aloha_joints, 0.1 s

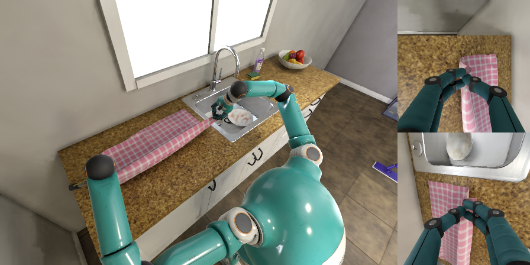R joints 137 60 -68 103 94 -96 -114, 535 -83 1074, 42 4 -90, -90 -13 -43, 0, tips 0 -5 146, 12 7 147, -12 6 147. L joints 130 111 -73 94 -88 92 4, 511 526 1082, 44 16 -88, 89 -18 41, 0, tips 0 6 144, 12 -4 146, -12 -3 146. Torso joints 356. Camera 60 464 1722, 49 -45 -74, -64 -77 5
[2.266, 1.930, -1.275, 1.643, -1.539, 1.612, 0.078, 0.00, 0.000, 0.006, 0.144, 0.012, -0.004, 0.146, -0.012, -0.003, 0.146, 2.397, 1.053, -1.190, 1.799, 1.636, -1.683, -1.984, 0.00, 0.000, -0.005, 0.146, 0.012, 0.007, 0.147, -0.012, 0.006, 0.147, 0.356]

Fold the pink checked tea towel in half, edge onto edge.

[2.222, 1.974, -1.293, 1.665, -1.449, 1.677, 0.052, 0.00, 0.000, -0.019, 0.127, 0.012, 0.018, 0.133, -0.012, 0.018, 0.133, 2.357, 1.056, -1.177, 1.847, 1.729, -1.707, -1.933, 0.00, 0.000, 0.007, 0.141, 0.012, -0.002, 0.143, -0.012, -0.003, 0.143, 0.356]
